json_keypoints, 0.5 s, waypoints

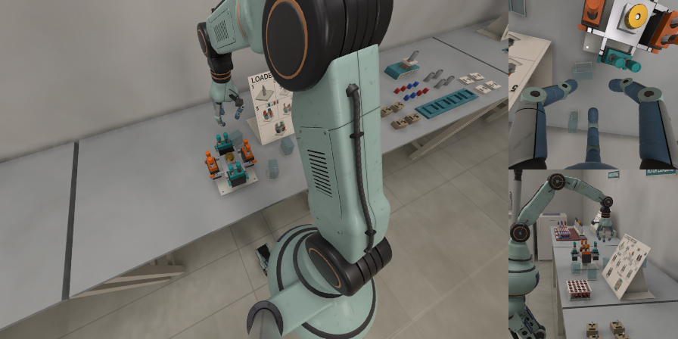R 525 67 204, -2 3 -100, 29 96 3, 55, tips 0 -35 147, 31 17 146, -31 17 147. Base. Camera 32 182 665, 45 -21 -87, -42 -91 0
{"arm": {"points": [527.3, 63.3, 323.8, 513.9, 31.6, 202.9, 535.3, 103.0, 204.8], "thumb": [0.0, -35.4, 146.6], "index": [30.8, 17.2, 146.2], "middle": [-30.6, 17.4, 146.5]}, "base": [0.0, 0.0, 0.000]}

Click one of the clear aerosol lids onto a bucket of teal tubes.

{"arm": {"points": [546.4, 32.2, 225.7, 557.3, -3.0, 105.7, 535.4, 67.7, 105.8], "thumb": [0.0, -34.9, 146.8], "index": [31.1, 17.3, 146.2], "middle": [-30.6, 17.2, 146.6]}, "base": [-0.1, 0.0, 0.000]}
